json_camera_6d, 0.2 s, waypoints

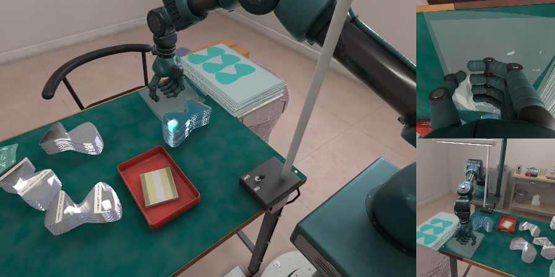R -138 -157 911, -6 72 69, 83 -35 44, 11, tips 0 -46 143, 35 -17 120, 12 -17 120, -12 -17 119, -35 -17 119. Camera 559, -1 -70 -72
{"arm": {"position": [-0.138, -0.157, 0.911], "rotation": [-0.561, -0.595, 0.576, 0.826, -0.355, 0.438], "gripper": 0.011, "thumb": [0.000, -0.046, 0.143], "index": [0.035, -0.017, 0.120], "middle": [0.012, -0.017, 0.120], "ring": [-0.012, -0.017, 0.119], "little": [-0.035, -0.017, 0.119]}}

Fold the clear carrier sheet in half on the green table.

{"arm": {"position": [-0.149, -0.149, 0.908], "rotation": [-0.561, -0.595, 0.576, 0.824, -0.332, 0.459], "gripper": 0.011, "thumb": [0.000, -0.046, 0.142], "index": [0.035, -0.017, 0.120], "middle": [0.012, -0.017, 0.120], "ring": [-0.012, -0.017, 0.119], "little": [-0.035, -0.017, 0.120]}}
